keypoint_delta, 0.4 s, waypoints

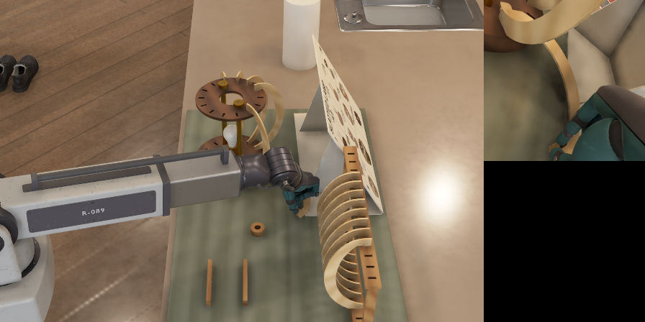R 120 1283 1332, 10 99 -11, 40 6 91, 0, tips 16 39 121, 16 59 121, 6 34 77, -8 30 70, -17 31 62. Base. Camera 2233, -1 65 76, 100 1 0

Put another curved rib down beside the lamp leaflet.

R500500500496500490504501510t499487501i499509501m500501508r499502506l499501508
